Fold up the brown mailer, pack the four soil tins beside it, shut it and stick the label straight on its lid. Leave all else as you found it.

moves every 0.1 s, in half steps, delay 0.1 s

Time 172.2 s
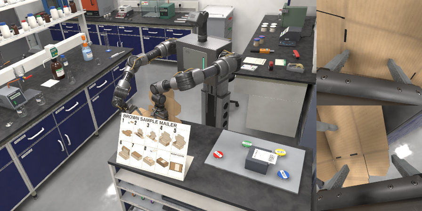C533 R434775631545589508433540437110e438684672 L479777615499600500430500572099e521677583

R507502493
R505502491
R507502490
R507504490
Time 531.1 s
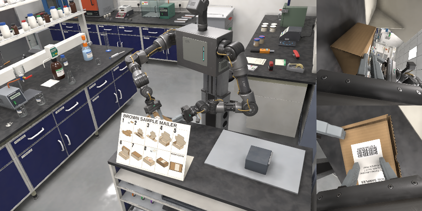C533 R476759604530592475429504430052e437683677 L498756597408523469479403492008e625748608

R475512524
R475512524
R474512522
R475512521
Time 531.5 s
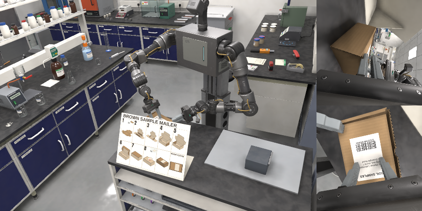C533 R473759607529592475429504430051e435683681 L498756597407523469479403492008e625748608

R475512521
R479512519
R482510516
R485510513
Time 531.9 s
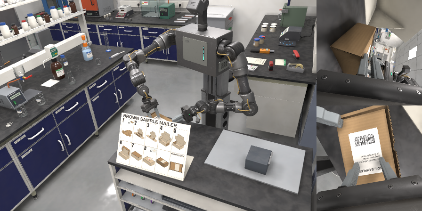C533 R470759609530592475429504430052e433683683 L498756597407522469479403492008e625748608

hold
hold
hold
hold
R492504506 L503504497
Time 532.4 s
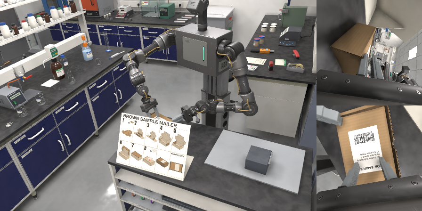C533 R470759610529592475429504430051e433683684 L498756597407523469479403492008e625748608

R492496506503502503505 L504494496501498496505
R490484507 L508480494
R489470509500500500507 L512468490499498499519
R484462518 L520460481
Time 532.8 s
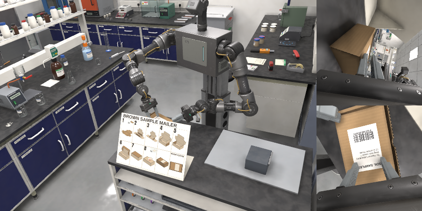C533 R468758611528593476428504430057e432682685 L499755596408524469477403491011e625748608

R478460526500500500509 L529460472500500500518
R474462531 L531462466
R471464531501500499507 L533466462500500500515
R472466534 L534470458
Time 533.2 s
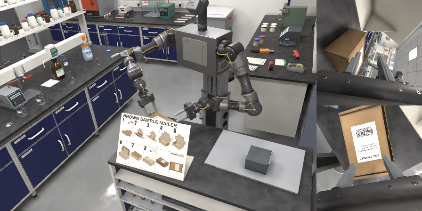C533 R464750615528593476428504430070e428677690 L504747591408524469477403492043e630744601

R474468534500500500508 L537474458500500500514
R474466534 L538476456
R474466534500500500509 L538478456500500500513
R474466534e483462533 L536478455
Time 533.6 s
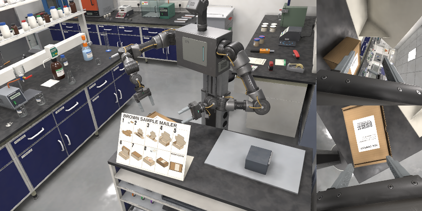C533 R459743622528593476428504430085e424673698 L511741582408524468477403492071e638735591

R472468534500500500508e483452536 L537480455500500500512
R472468534 L537482455
R472468534501500499505 L536482455500500500509
R476472529 L532484459
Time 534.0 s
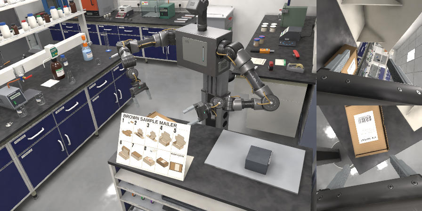C533 R453736629528593475428503430102e421665706 L519737573408524469477403491096e646723581

R478474523500500500503 L528486466500500500504
R484482518 L520492475
R491488513 L512494484
L507496493
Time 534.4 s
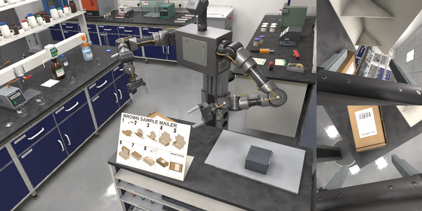C533 R449731634529593476428504430110e420662711 L525734566408524469477403491109e652713575

R499498501 L503498497
hold
hold
hold
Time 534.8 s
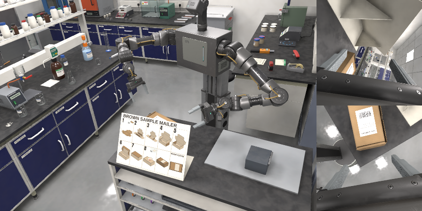C533 R448730635529593476428504430110e419661712 L526733564408524469477403491109e652711574

hold
hold
hold
hold
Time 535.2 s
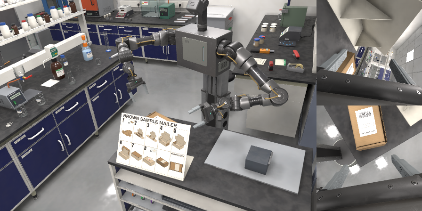C533 R448730635529593476428504430110e419661712 L526733564408524469477403491109e652711574

hold
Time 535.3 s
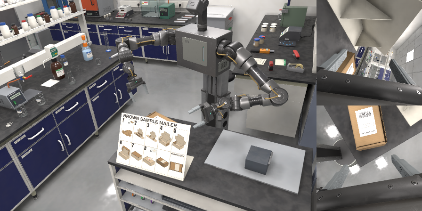C533 R448730635529593476428504430110e419661712 L526733564408524469477403491109e652711574

hold
hold
hold
hold
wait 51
done
